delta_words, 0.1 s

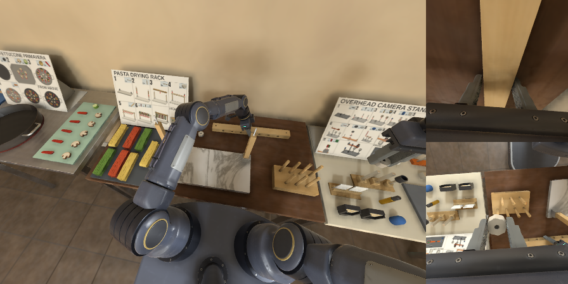R 434 358 183, 0 100 0, -99 0 15, 31. L 214 713 558, 42 91 -6, 14 0 99, 48. Base. Camera 731, 0 83 56, 100 0 0

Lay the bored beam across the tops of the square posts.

R right 0 close 12 L right 0 close 20 B500500500
